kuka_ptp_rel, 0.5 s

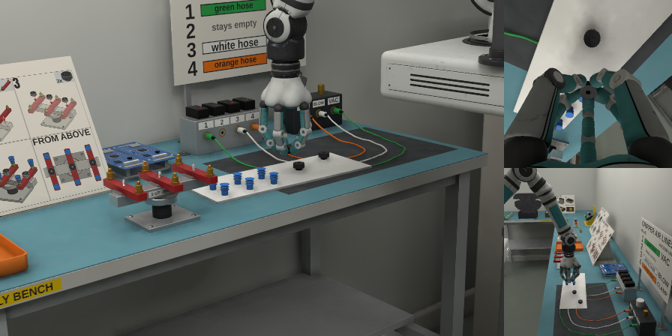R joints -14 37 118 0 24 -138, 497 107 953, 0 0 -100, -88 48 0, 19, tips 0 -17 146, 17 -5 146, 10 14 146, -10 15 146, -16 -6 146. Torso joints 833. Camera -722 1301 1399, 71 -64 -28, -67 -74 -3

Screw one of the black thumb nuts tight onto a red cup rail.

PTP_REL {A1 -12.94, A2 -3.84, A3 -5.82, A4 -0.08, A5 9.76, A6 -6.32}
GRIP(3.7)
SET_middle({middle_x 1.2, middle_y 0.3, middle_z 0.7})
SET_ring({ring_x -0.8, ring_y -1.0, ring_z -0.1})
SET_little({little_x -1.0, little_y 0.8, little_z 1.0})
